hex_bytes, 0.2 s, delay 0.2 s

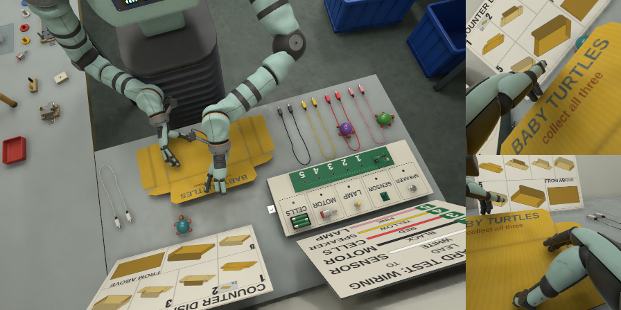R -215 839 307, 68 66 -32, -35 -10 -93, 81, tips 15 -7 102, 18 89 104, 3 89 105. L -83 811 194, 2 98 -22, -11 22 97, 0, tips 54 -80 67, 19 -68 88, 4 -71 93. Base. Camera 853, -5 94 33, 100 6 0

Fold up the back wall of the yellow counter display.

80080080080080080026B8008008008008008008008008007E279A8A97F08047FEFFF800800800800800800800800800800800800
